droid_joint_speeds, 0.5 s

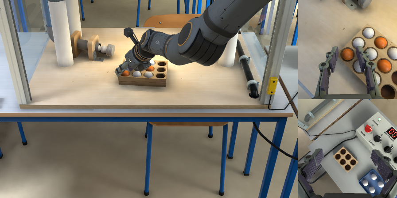R joints 6 28 103 54 -84 142, 520 -232 239, 32 46 -83, 75 -66 -7, 106. L joints 10 29 54 3 -31 -139, 538 566 54, 52 43 -74, 64 -77 0, 44. Torso joints 870. Camera -640 479 769, 81 0 -58, 0 -100 0

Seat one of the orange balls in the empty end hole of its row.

[0.00, 0.00, 0.00, 0.00, 0.00, 0.00, 0.00, 0.00, 0.00, 0.00, 0.00, 0.00, 0.00, 0.78, 0.000]
